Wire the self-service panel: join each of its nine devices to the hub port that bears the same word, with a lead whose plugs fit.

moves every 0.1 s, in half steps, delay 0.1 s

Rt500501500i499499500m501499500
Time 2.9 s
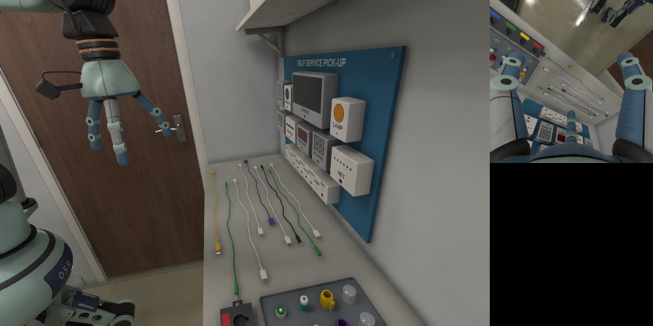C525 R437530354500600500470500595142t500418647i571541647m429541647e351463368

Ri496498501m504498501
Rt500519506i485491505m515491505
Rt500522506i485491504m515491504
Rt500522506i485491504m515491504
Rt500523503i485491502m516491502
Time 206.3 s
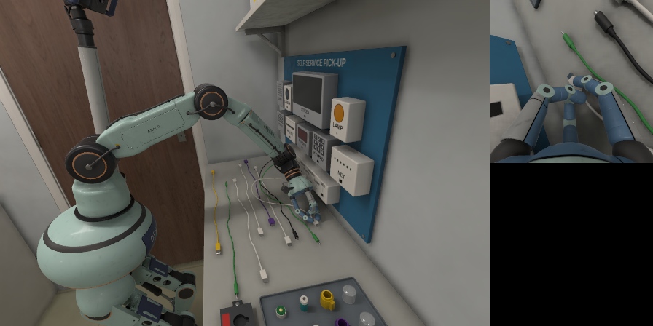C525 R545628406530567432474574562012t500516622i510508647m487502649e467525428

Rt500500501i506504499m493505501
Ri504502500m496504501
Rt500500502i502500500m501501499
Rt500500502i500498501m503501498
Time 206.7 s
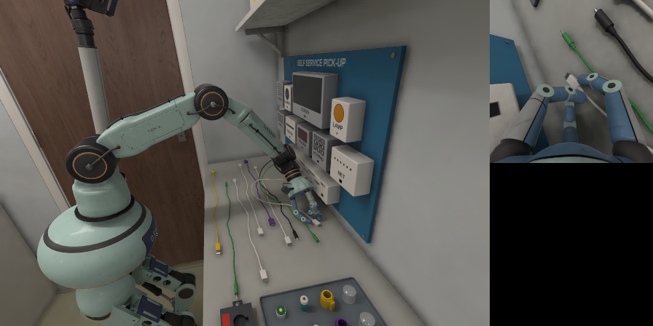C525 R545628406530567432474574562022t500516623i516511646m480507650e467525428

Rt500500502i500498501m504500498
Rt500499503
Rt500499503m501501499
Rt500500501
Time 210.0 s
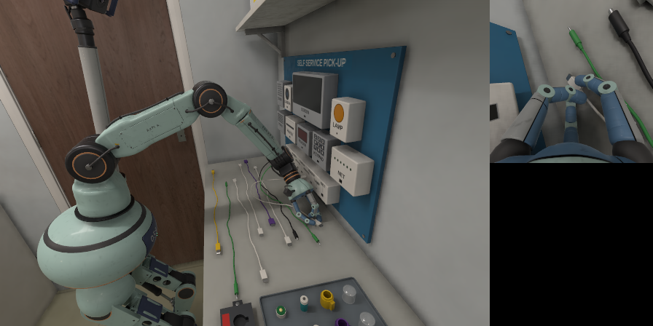C525 R546628404537567435466574558016t500517622i511509647m484508648e467523427

R498492500
R492488498
R482482498
R472480496
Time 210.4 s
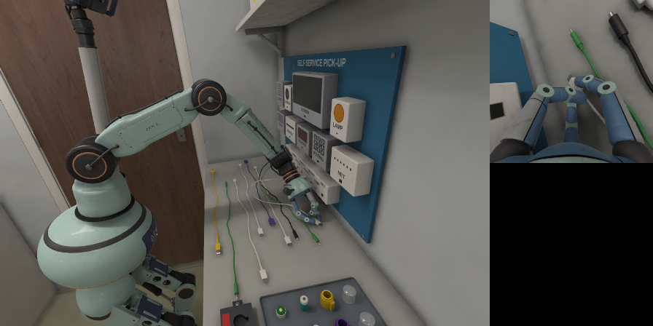C525 R545626404537567436466574557017t500517622i509509647m482511649e465519426

R468482496
R470488496
R484492496
R496498498
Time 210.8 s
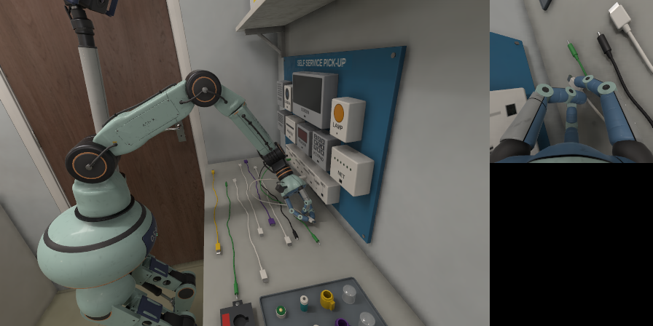C525 R539623403538567436466574557017t500516622i509509647m482511649e463513426

hold
hold
hold
hold
hold
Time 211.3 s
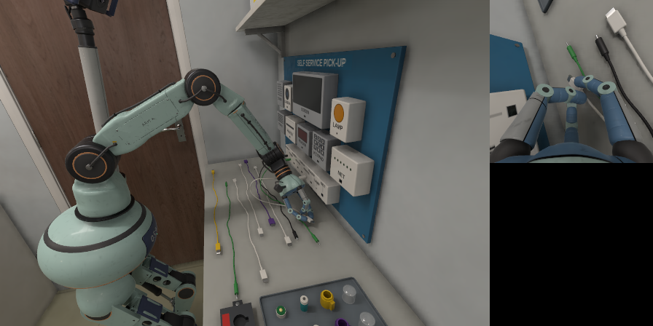C525 R539623403537567436466574557017t500516622i509509647m482511649e463514426

hold
hold
hold
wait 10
R482494500498496502500
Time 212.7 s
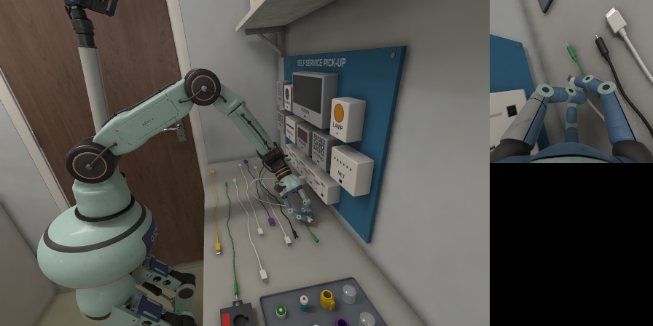C525 R539623403537567436466574557017t500517622i509509647m482511649e463514426

R462488502498490506500
R442478513500482508500
R430470523500476508500
R430464537502472508500
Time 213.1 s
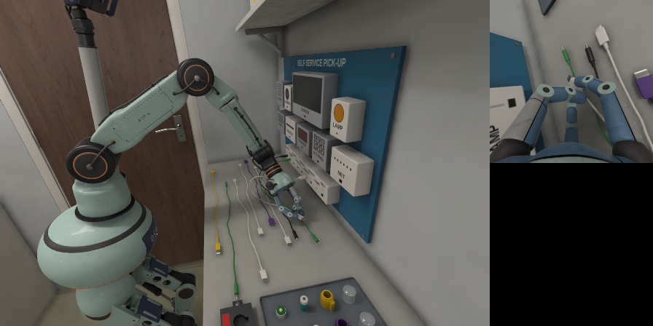C525 R527618406542568440455573551017t500516622i509509647m482512649e457502426

R436464547504470508500
R436468551504470506500
R436472551504472506500
R439476557506472506500
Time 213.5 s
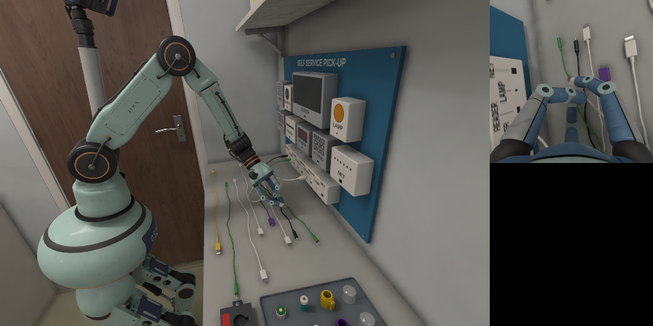C525 R513611417552572453441569541017t500516622i509509647m482512649e445489427

R445478561506472506500
R455474564508472504500
R467470570510472502500
R485468572512472498500
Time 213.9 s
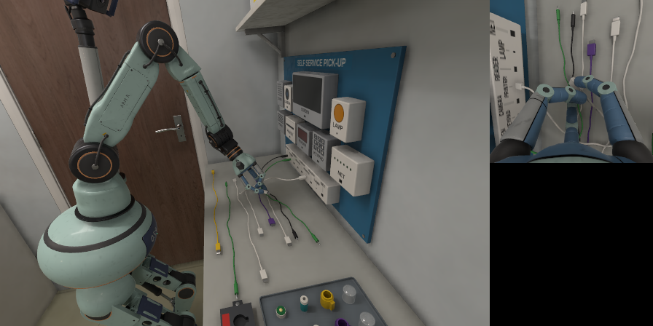C525 R502605431558575469431566531017t500517622i509509647m482512649e435480427

R499464576514472494500
R509462574514474494500
R513462574514476494500
R515460576514474494500
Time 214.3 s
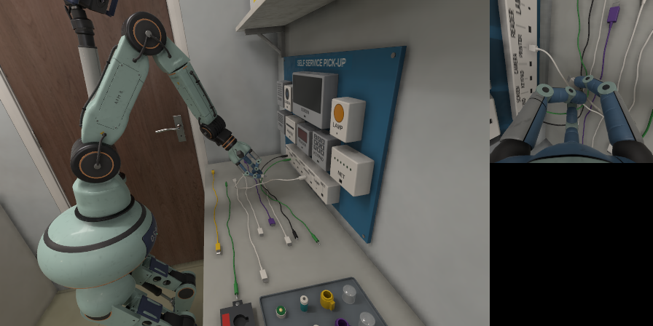C525 R503597449566575489429566524017t500516622i509509647m482512649e428476427

R513460576514474494500
R511460574514472494500
R513464572514472494500
R527464568512472494500
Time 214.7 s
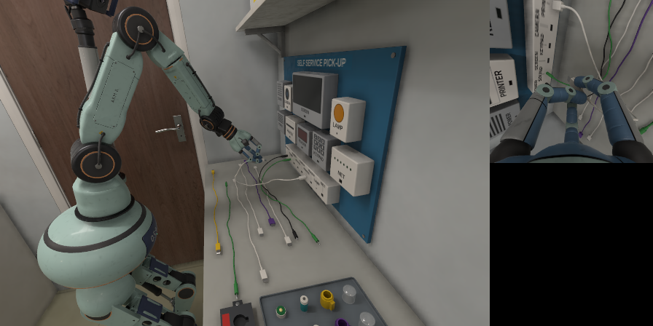C525 R505589466569572510428567516017t500517622i509508647m482512649e424473425

R545464558510474494500
R558464541508480492500
R570460531508486490500
R574462525508492492500
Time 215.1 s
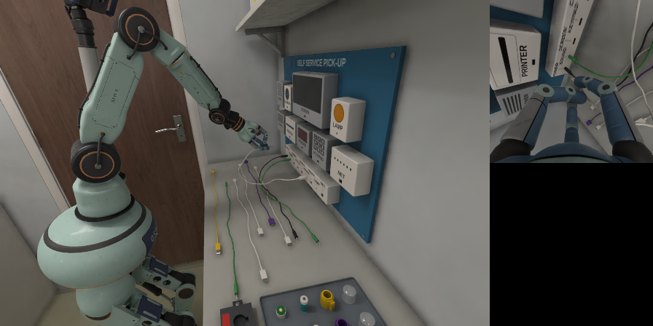C525 R517580477570567526430571509017t500516622i509508647m482512649e427475425

R574466523506496494500
R560480519
R542492514
R522498508500500500500
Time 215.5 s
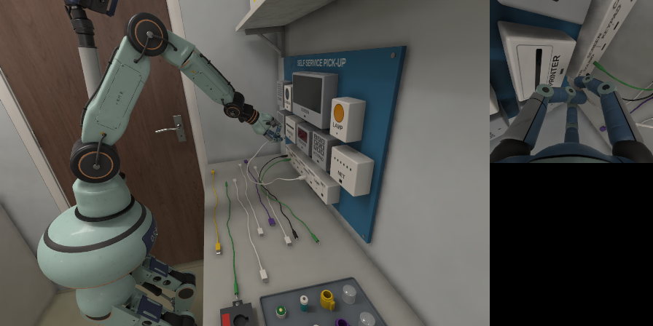C525 R530576481571564528431572509017t500517622i509508647m482512649e432478427

hold
hold
hold
hold
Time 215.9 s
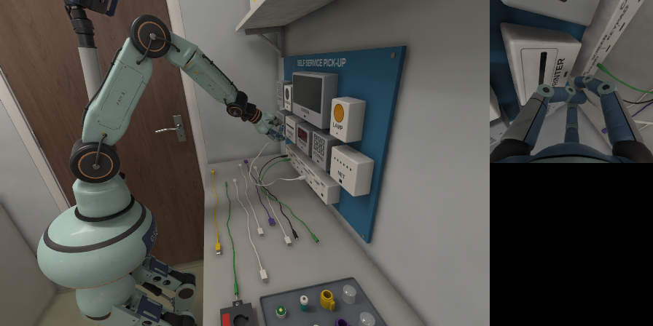C525 R531576481571565528431572509017t500516622i509508647m482512649e432479427

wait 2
R504500500502502502500
R506498500504504504500
R508498500504504504500
R508498500504504504500
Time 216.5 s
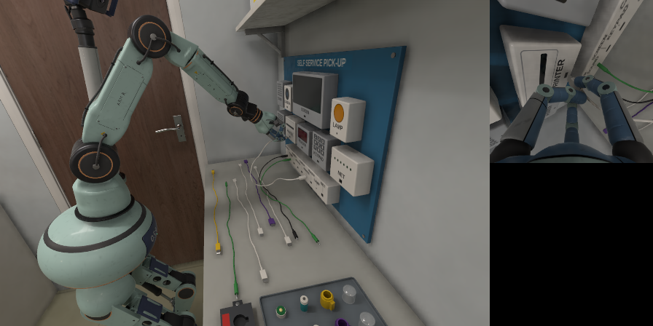C525 R532576481570565528430570512017t500516622i509508647m482512649e433479427

R506498498
hold
hold
hold
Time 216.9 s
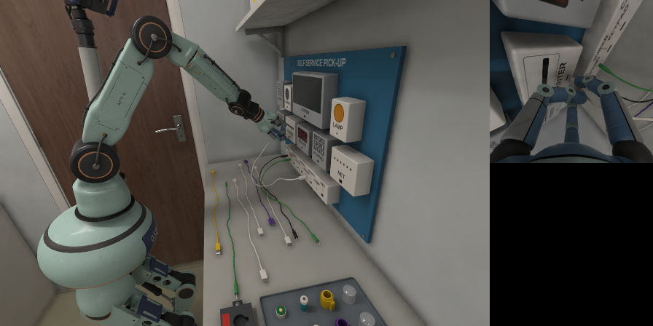C525 R533575481570566528429569514017t500517622i509508647m482512649e433479427

hold
hold
hold
R500502502
hold
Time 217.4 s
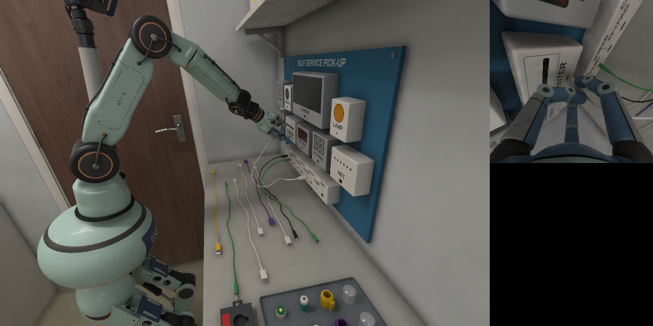C525 R533576481570566528429569514017t500517622i509508647m482512649e433479427

hold
R502500502
hold
R504500502
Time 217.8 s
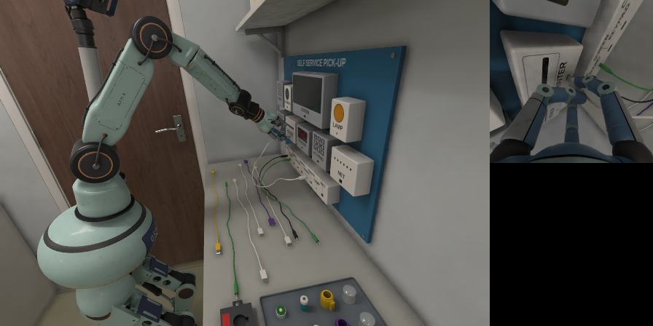C525 R533576482570566528429569514017t500516622i509508647m482512649e433479427

R506500500
R506500500
hold
R504502502
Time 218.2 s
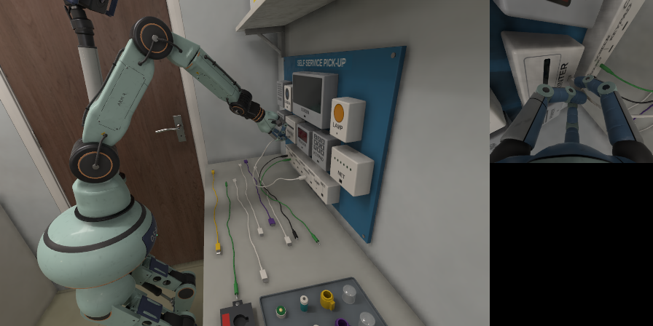C525 R534576482570566528429569514018t500517622i509509647m483513649e434480427

hold
hold
hold
hold
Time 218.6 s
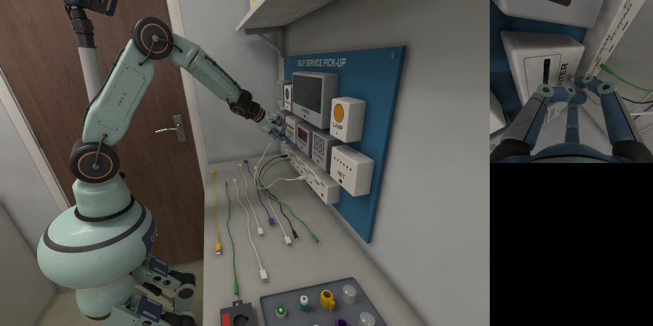C525 R534576482570566528429569514018t500516622i509509647m483513649e434480427

hold
hold
hold
hold
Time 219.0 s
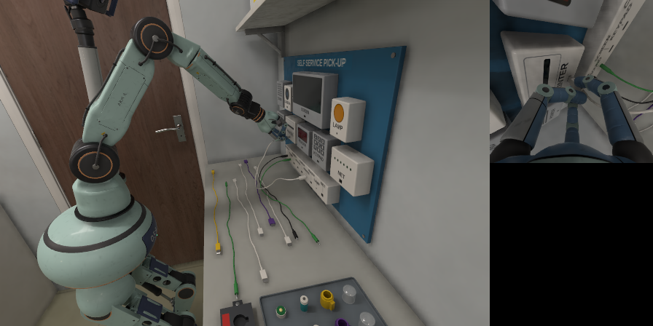C525 R534576482570566528429569514018t500517622i509509647m483513649e434480427

hold
hold
hold
hold
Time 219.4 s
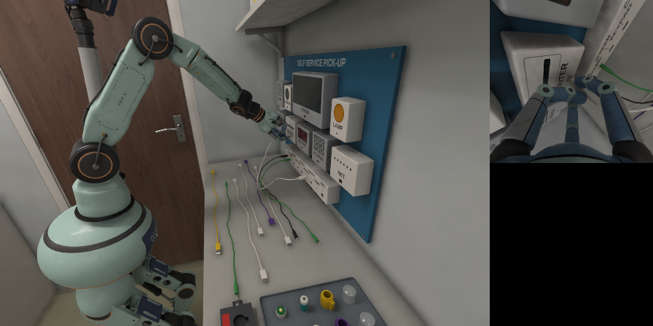C525 R534576482570566528429569514018t500516622i509509647m483513649e434480427

hold
hold
hold
hold
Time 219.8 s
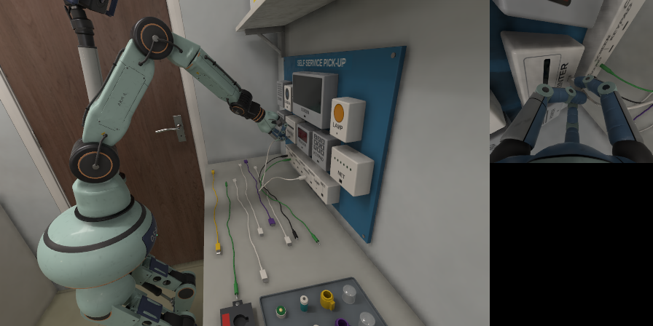C525 R534576482570566528429569514018t500516622i509509647m483513649e434480427

hold
hold
hold
R506500500
hold
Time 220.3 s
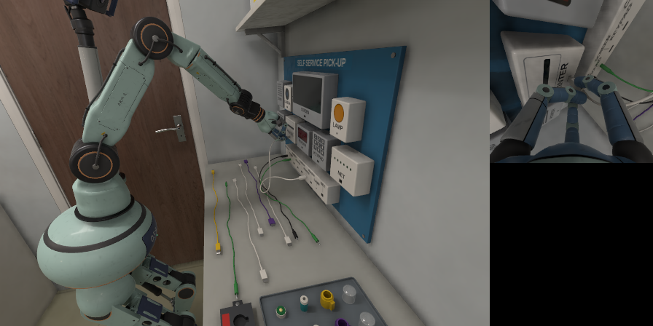C525 R534576482570566528429569514018t500517622i509509647m483514649e434480427

R508502500
R510502500
R510502500
R508502502t500499503i507498501
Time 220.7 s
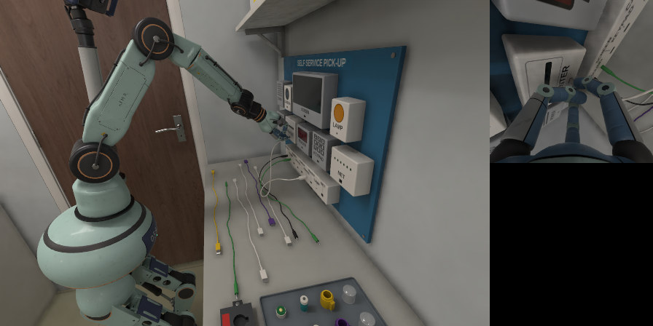C525 R535576482570566528429569513016t500516622i507508646m485514649e434480427

R508500502i511496502m507496497
R506500500t500499503i515496502
Rt500499503i507499501
Rt500500501i498502500
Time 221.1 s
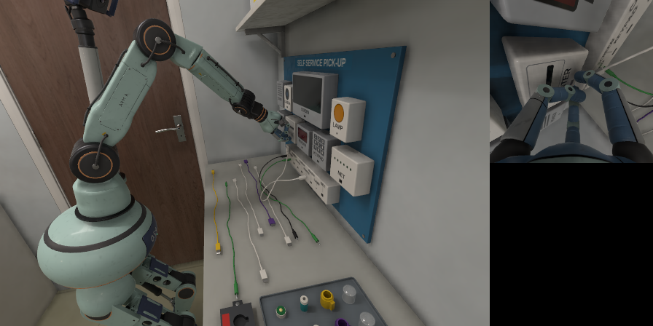C525 R537576482570566528429569514016t500515626i520504647m492511646e435481428

R500500500t500501497i493503499m501500500
Rt500501497i493502499
hold
Rt500500499
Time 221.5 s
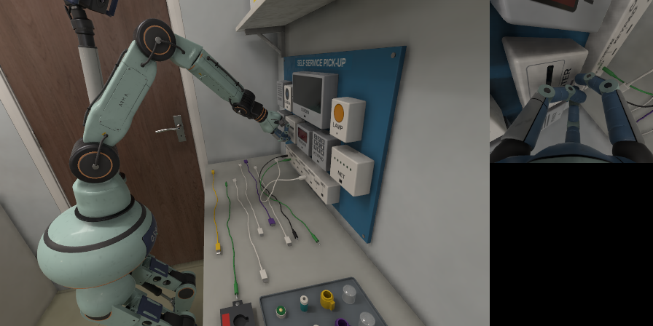C525 R537576482570566528429569514013t500516624i512507647m492511646e435481428

hold
Rt500500501
Rt500501500
Rt500501497
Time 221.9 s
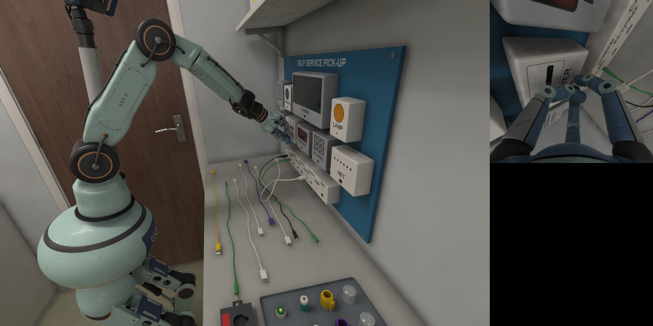C525 R536576482570566528429569514013t500516624i512507646m492511646e435481428

Rt500500498
Rt500499498
Rt500500498
Rt500500499
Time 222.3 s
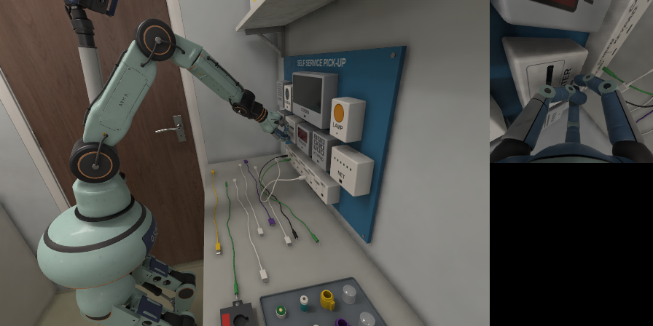C525 R536576482570566528429569514013t500516620i512507646m492511646e435481428

R496500500
R488500498
R476500496
R458500494t500500501
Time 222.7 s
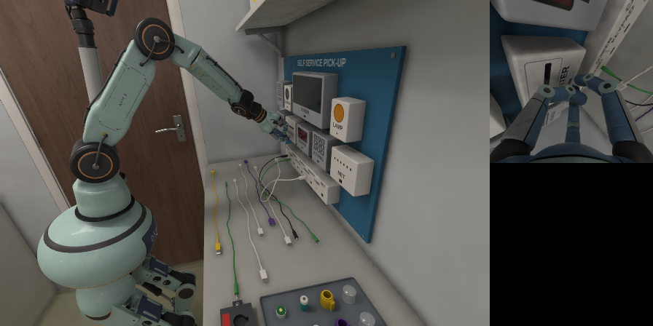C525 R535576481570566528429569514013t500516620i512507646m492511646e434480427

R448502494
R450500494t500500501
R462502494t500500501
R482502496t500500502
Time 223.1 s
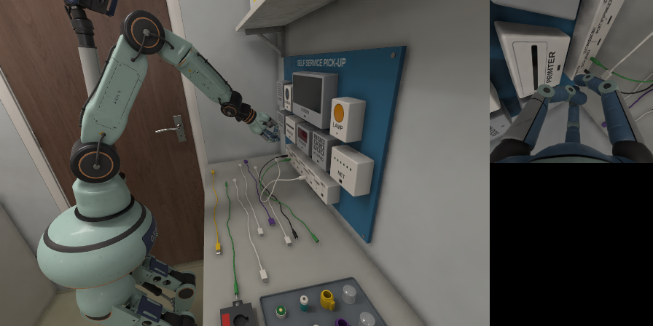C525 R523576480570566528429569514013t500517622i512507646m492511646e428475425

hold
R500502500t500499502
Rt500500501
Rt500500498
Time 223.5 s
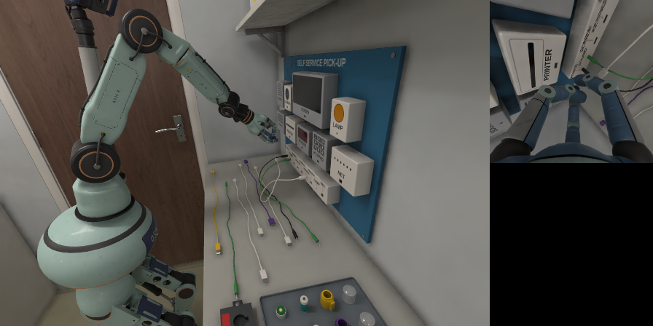C525 R523576480570566528429569514012t500516624i512507646m492511646e428475425

Rt500494504i487492493m490499501
Rt500489507i487492492
Rt500491505i487493492m490501501
Rt500491504i490494492
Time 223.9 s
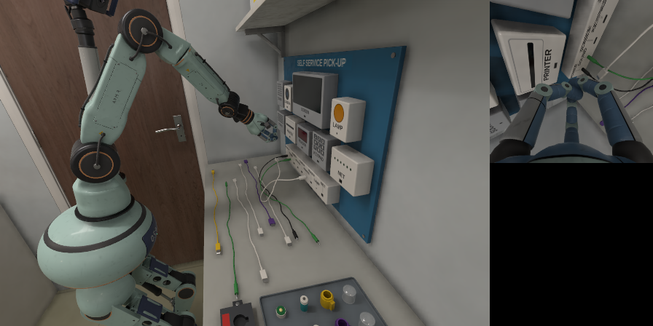C525 R523576480570566528429569514005t500509627i503500641m483510647e428475425

Rt500490505i490496492
Rt500489506
Rt500488507
Rt500487508i489500492
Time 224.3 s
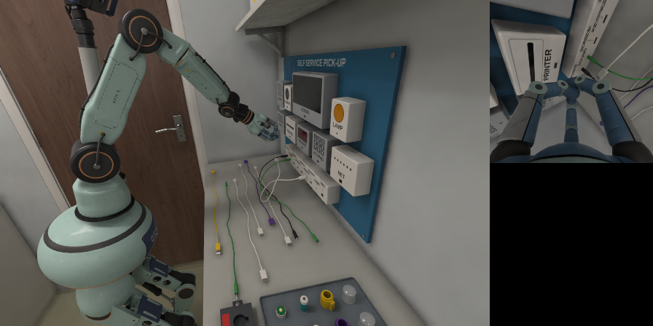C525 R523576480570566528429569514005t500504626i503495640m481511647e428475425

Rt500486509i489501493
Rt500485510
Rt500485511i489502493
Rt500485511
Rt500486511
Rt500507503i507514507
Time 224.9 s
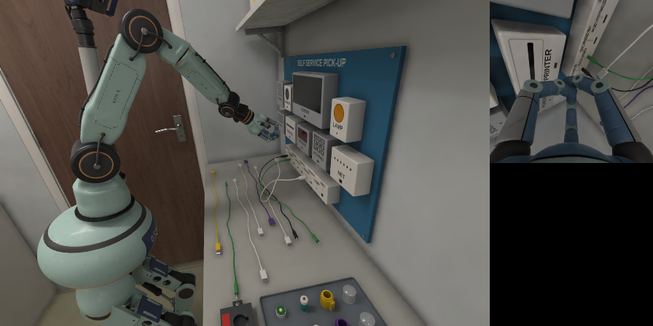C525 R523576480570566528429569514005t500500626i504491639m481511647e428475425

Rt500493510i505513504
Rt500486509i505512504
Rt500488506i506508502
Rt500488505i507507502
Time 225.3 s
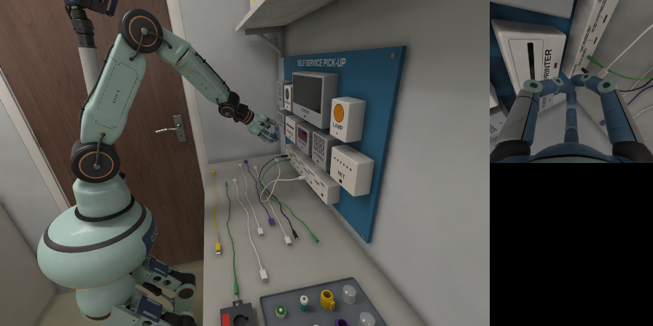C525 R523576480570566528429569514011t500493635i510504644m481511647e428475425

Rt500487504i508506502
Rt500484506i509505502
Rt500484508i507504501
Rt500489506
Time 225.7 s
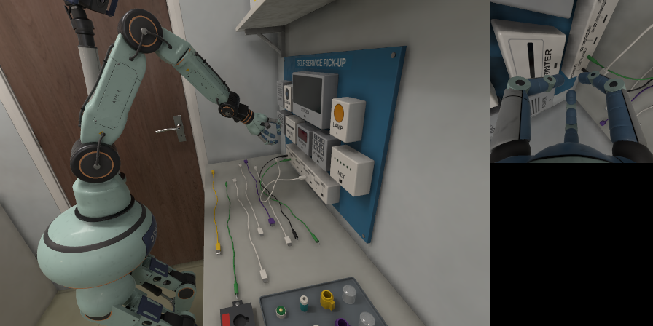C525 R523576480570566528429569514032t500474643i521512647m481511647e428475425

hold
Rt500498501
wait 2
Rt500509500i494497501
Ri487492494
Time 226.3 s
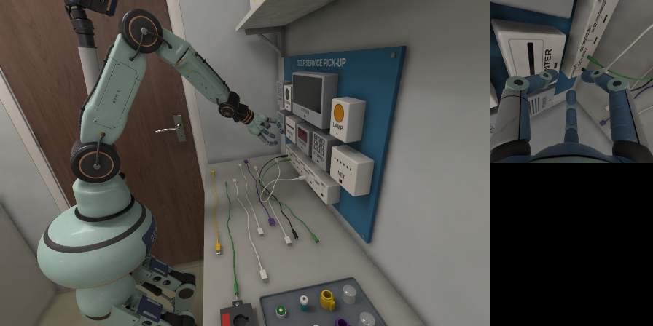C525 R523576480570566528429569514035t500470647i522513647m481511647e428475425

Ri486492494
Ri487493493
Ri488493492
Ri488493491
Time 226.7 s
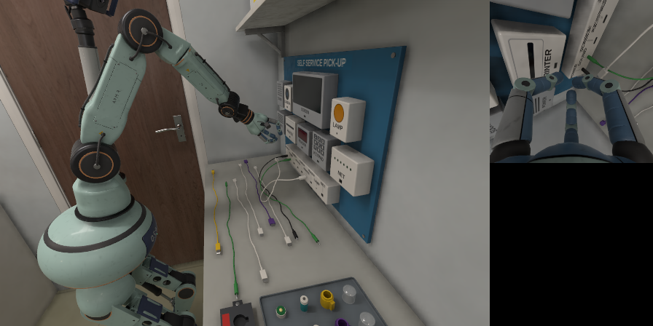C525 R523576480570566528429569514018t500477646i505503639m481511647e428475425

Ri489493491
Ri490494492
Ri492496493
hold
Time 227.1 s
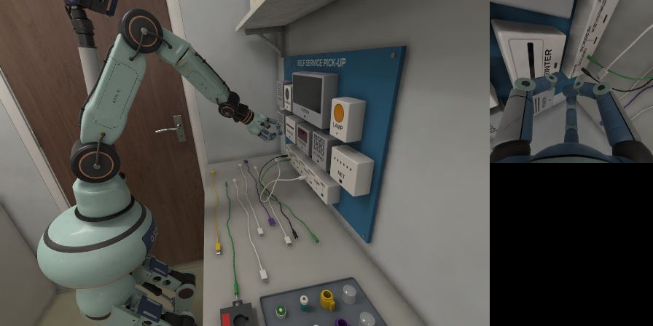C525 R523576480570566528429569514019t500477646i494496630m481511647e428475425

hold
R496500500496494500500
R494500500490488498500
R492500498484480498500
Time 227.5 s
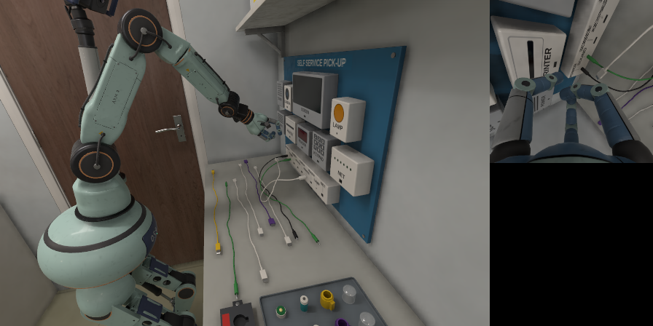C525 R522576480569566529429570508022t500477646i490495627m481511647e427475425

R490500496480474498500
R490500496478472496500
R490500498478472494500
R492500498478472494500
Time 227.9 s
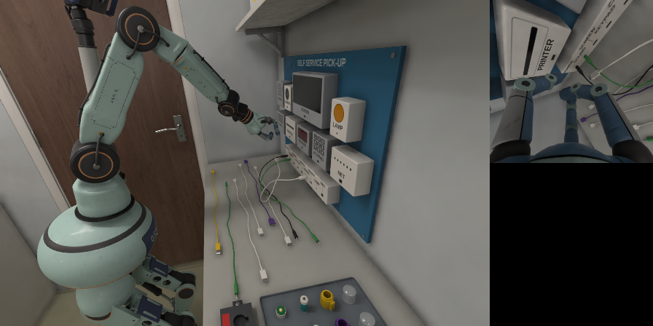C525 R520576479565569532433572482022t500477646i490495627m481511647e426474423

R494500496478472494500
R494500496478472494500
R494500494478472494500
R494500494478472492500
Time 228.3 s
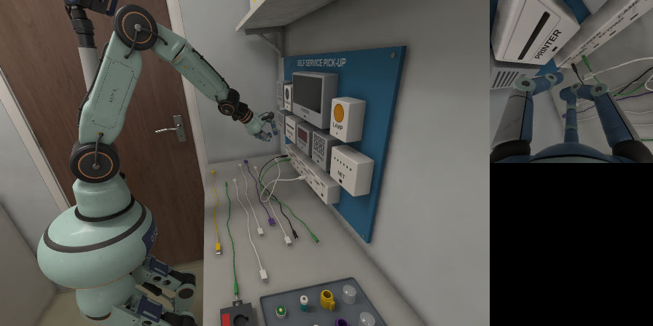C525 R518576478561571534443570456022t500477646i490495627m481511647e426473422

R494502496480474494500
R482510504490480504500
R470514510500484514500
R474514506494478510500
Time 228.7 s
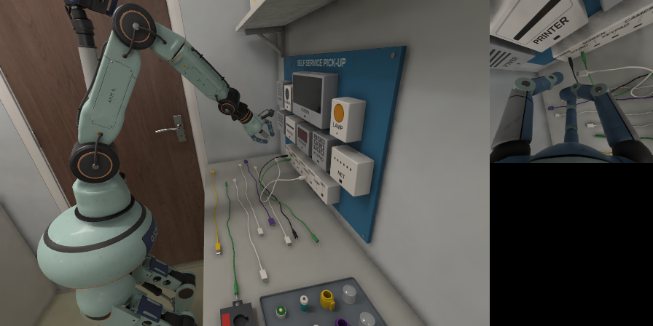C525 R515578479556575536451565442022t500477646i490495627m481511647e426473421

R484510498486472500500
R490508496484468494500
R492506496484468494500
R494508498484466492500
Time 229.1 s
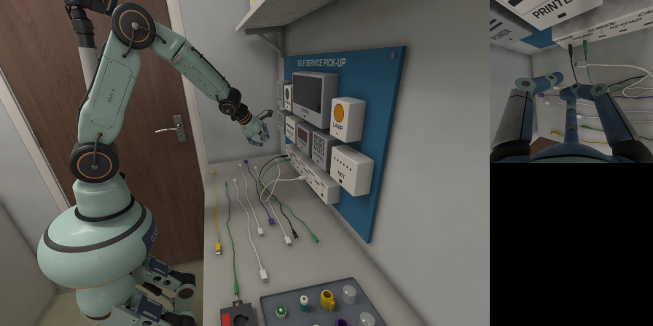C525 R511580479547579540468558425022t500477646i490495627m481511647e426473420

R496508498484466492500
R498506498484466492500
R498506498486468492500
R498508498486466492500
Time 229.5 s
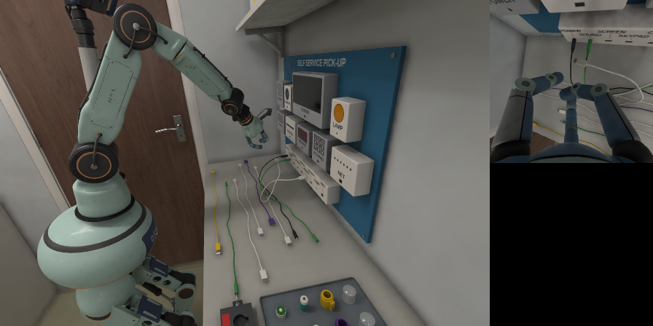C525 R510582478542581542492549413022t500477646i490495627m481511647e427474420

R500508500486466490500
R502506500486466490500
R502506498488466490500
R502506498488466490500
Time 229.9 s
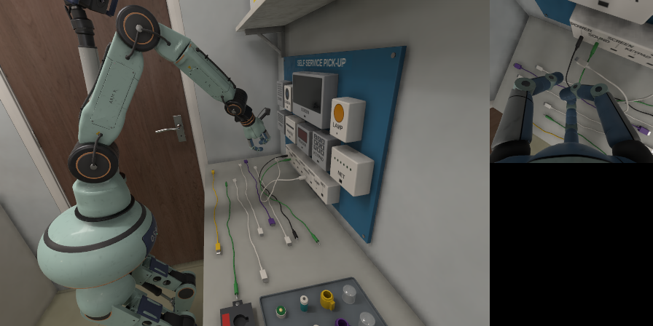C525 R510583478537582544519540410022t500477646i490495627m481511647e429475420

R504506500488466490500
R506506500490466490500
R506506500490464490500
R506506500490464490500
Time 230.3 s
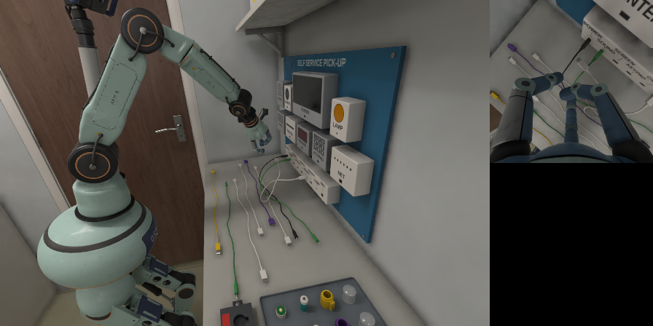C525 R511585478532583546542531415022t500477646i490495627m481511647e431476420

R506508500492466488500
R506508500492466488500
R508506500492466488500
R508506500492466488500
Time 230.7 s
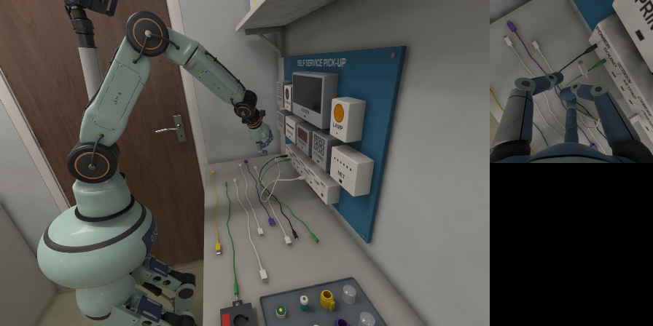C525 R512586478526584548569519430022t500477646i490495627m481511647e435478420

R506508500494464488500
R506508500494464488500
R508506500494466488500
R508508500494464488500
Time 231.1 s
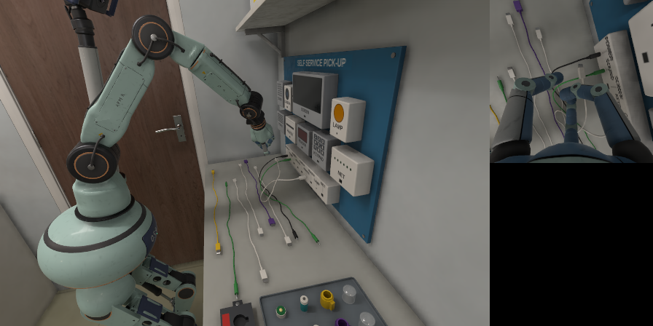C525 R514588478521584550586509450022t500477646i490495627m481511647e438481421

R508508500496464488500
R510508500496466488500
R510510500496466486500
R512510502498464486500
